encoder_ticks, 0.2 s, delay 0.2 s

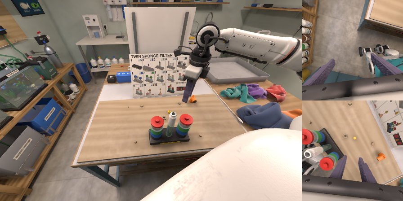R joints 115 76 -104 114 -80 97 11, 384 -370 1041, 0 0 -100, 44 -90 0, 42. L joints 28 101 9 137 -54 106 -130, 231 335 1129, 0 0 -100, 0 -100 0, 128. Torso joints 402. Base. Head -29 44. Camera 142 -39 1375, 63 -34 -70, -48 -88 0
3358,2914,860,3346,1133,3148,2178,42,2364,3202,2154,3609,1431,3257,574,128,402,0,0,2048,1722,2550

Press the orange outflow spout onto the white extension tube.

3340,2930,806,3233,1088,3101,2232,42,2366,3199,2151,3610,1428,3258,575,128,403,0,0,2048,1722,2550
